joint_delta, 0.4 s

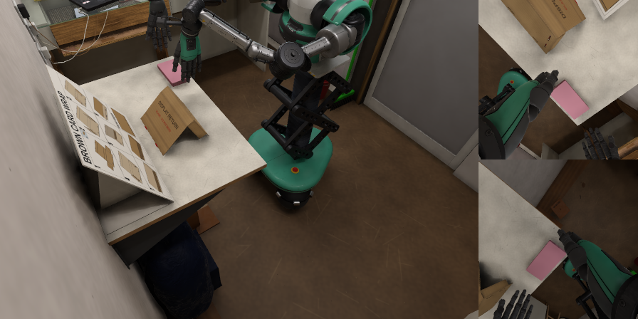R joints 83 41 -44 73 85 -105 116, 598 -206 1072, 5 86 -51, 10 -52 -85, 30, tips 56 104 74, 27 143 97, 4 153 102, -17 142 102, -40 123 85. L joints 91 10 -55 66 77 -96 140, 598 -69 1079, 6 -85 -52, -10 -52 85, 28, tips 55 -104 74, 27 -143 97, 4 -151 105, -17 -142 102, -40 -123 85. Torso joints 230. Base. Camera 934 932 1694, -33 -55 -77, -86 52 -1

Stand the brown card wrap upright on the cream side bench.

R510510508506509482503499t500500500i500501499m500500500r500503496l500500499 L525524478518540499511500t501500500i501499500m500498497r500497496l500500500 B500500500
